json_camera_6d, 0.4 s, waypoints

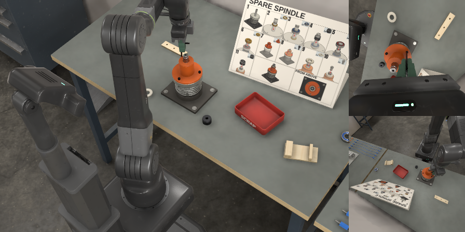R 29 -245 1659, 8 62 78, 17 -78 60, 4. Base. Camera 1349, -9 -62 -78
{"arm": {"position": [0.029, -0.245, 1.659], "rotation": [-0.983, -0.082, 0.167, 0.167, -0.781, 0.602], "gripper": 0.004}, "base": [0.000, 0.000, 0.000]}

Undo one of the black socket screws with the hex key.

{"arm": {"position": [0.027, -0.243, 1.657], "rotation": [-0.539, -0.634, 0.555, 0.838, -0.470, 0.277], "gripper": 0.000}, "base": [0.000, 0.000, 0.000]}
